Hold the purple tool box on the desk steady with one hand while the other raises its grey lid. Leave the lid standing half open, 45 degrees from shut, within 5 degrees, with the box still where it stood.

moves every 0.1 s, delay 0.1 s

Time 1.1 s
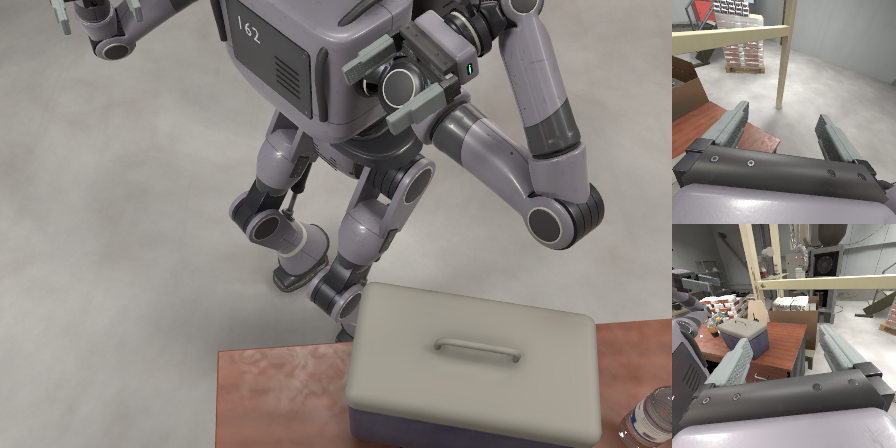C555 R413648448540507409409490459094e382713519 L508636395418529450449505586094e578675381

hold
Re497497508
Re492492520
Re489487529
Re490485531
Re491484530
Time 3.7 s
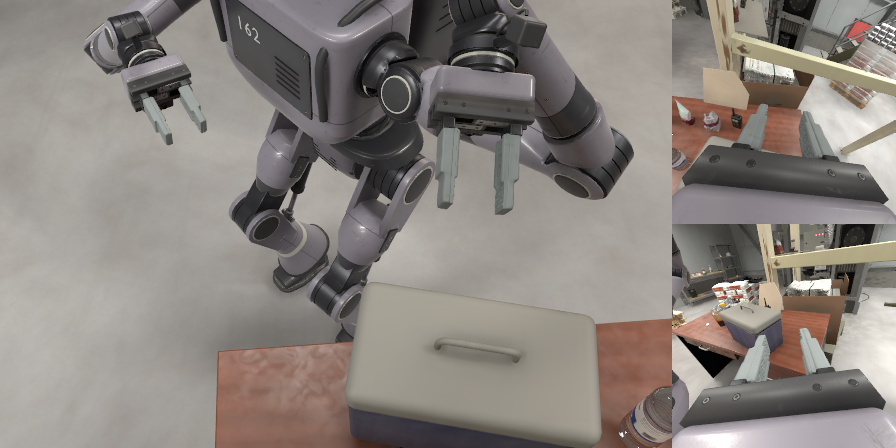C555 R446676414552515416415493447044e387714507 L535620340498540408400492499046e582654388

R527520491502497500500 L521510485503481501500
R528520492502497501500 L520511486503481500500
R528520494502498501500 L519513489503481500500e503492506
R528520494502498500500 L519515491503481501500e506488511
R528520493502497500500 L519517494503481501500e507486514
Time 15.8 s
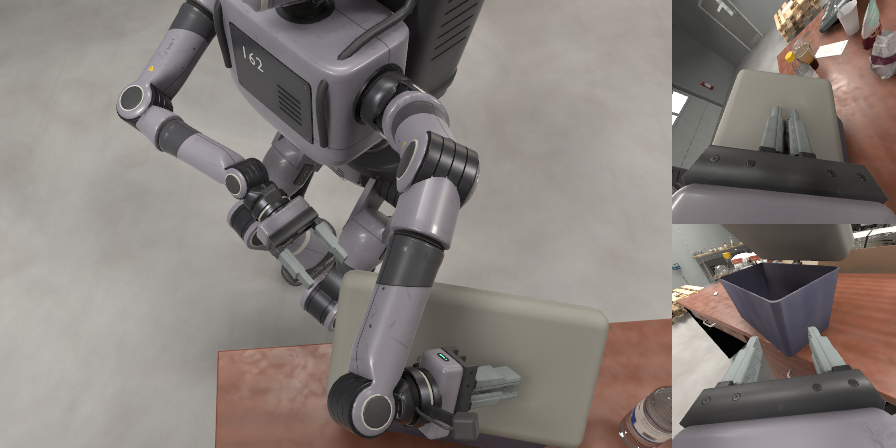C555 R491727393566526429427500432066e403721477 L559691324589537526486577437010e531649375

R475492527e472497523 L514500487499502500500
R481494521e479495518 L511500490
R490496511e488496510 L506500495499501500500
Re496498503
R500500500
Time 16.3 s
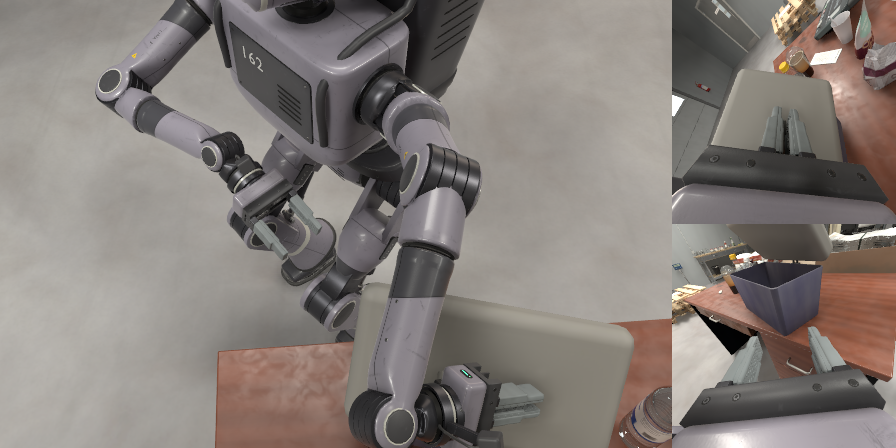C555 R485725400566526429427500432066e394720485 L562691321589538524486576436010e532651374

hold
L500500499500501500528
hold
hold
hold
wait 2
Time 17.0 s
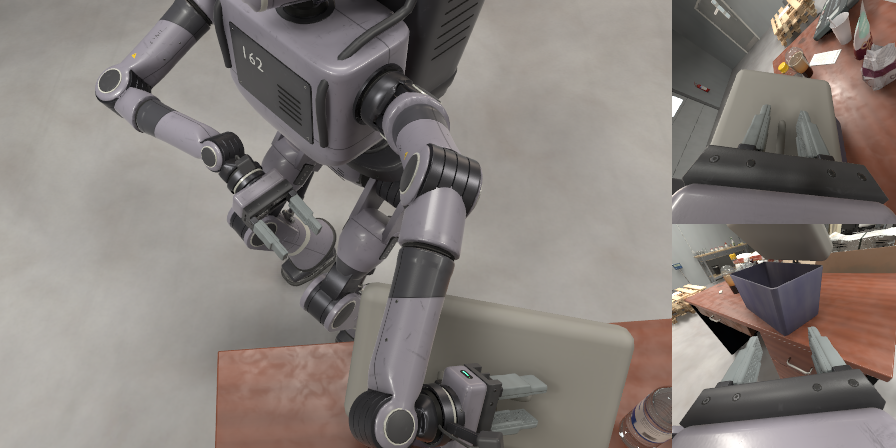C555 R485725400566526429427500432066e394720485 L563691320590538524485576436038e532651374

L500499500
L498494496498500501500
L495487491494500502500
L493480489491500502500
L493474489489500502500
L493467491486500502500
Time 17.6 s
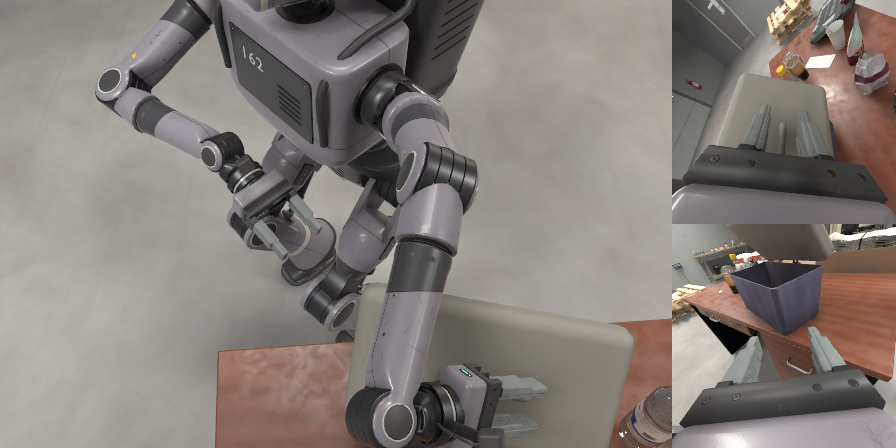C555 R485725400566526429427500432066e394720485 L560683316588543519483567428038e530650375

L493463493484500503500
L494462496484500503500
L496465498486500503500
L497471499488500502500
L498477500491500501500
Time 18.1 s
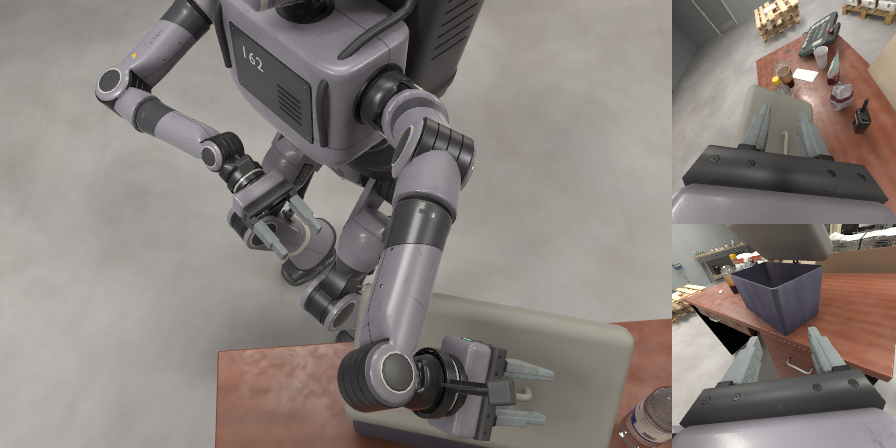C555 R485725400566526429427500432066e394720485 L558666314586550508480547414038e529643380

L499488500495500501500
hold
hold
hold
L500500500
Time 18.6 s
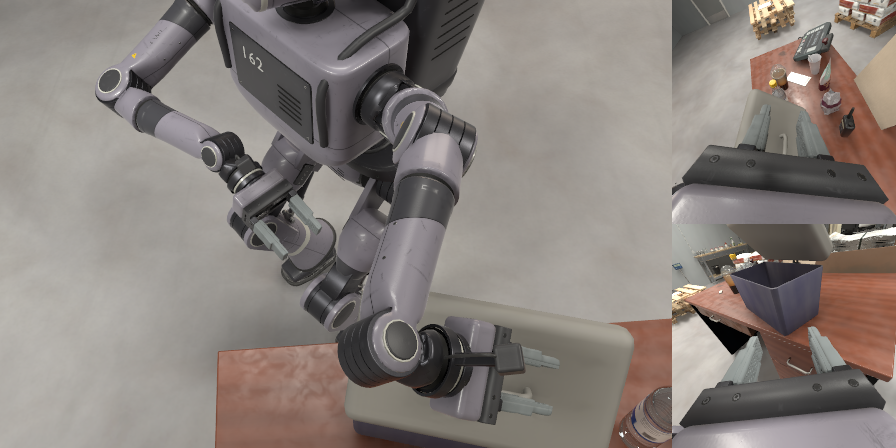C555 R485725400566526429427500432066e394720485 L557662314585552504480541411038e529641381

hold
hold
hold
hold
hold
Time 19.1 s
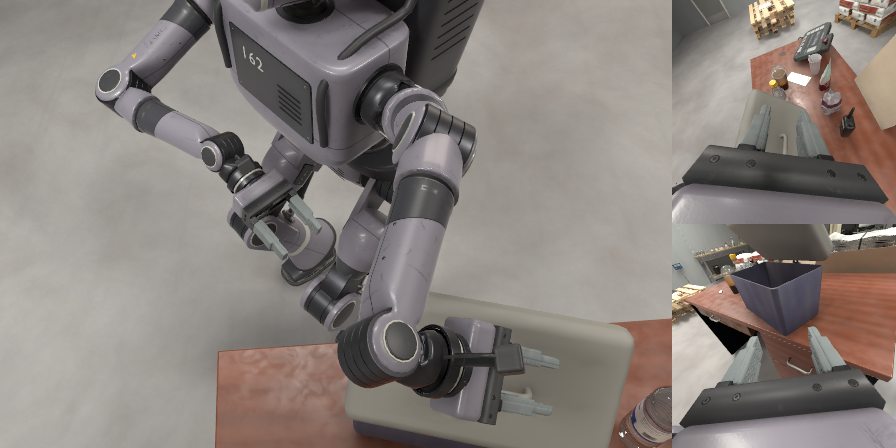C555 R485725400566526429427500432066e394720485 L557662314585552504480541411038e529641381

hold
hold
hold
hold
hold
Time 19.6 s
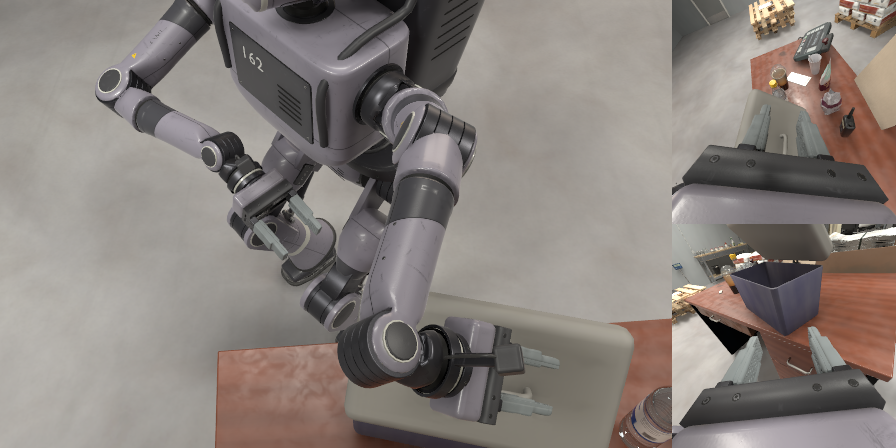C555 R485725400566526429427500432066e394720485 L557662314585552504480541411038e529641381

done
